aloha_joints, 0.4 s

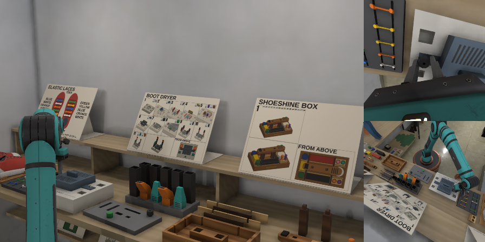R joints -29 21 82 0 76 -157, 766 389 868, 0 0 -100, 10 -100 0, 29. Camera -790 -626 1461, 95 25 -19, 26 -97 0
[-0.503, 0.370, 1.432, 0.004, 1.333, -2.739, 0.27]

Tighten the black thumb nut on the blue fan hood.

[-0.504, 0.371, 1.432, 0.003, 1.334, -2.699, 0.20]
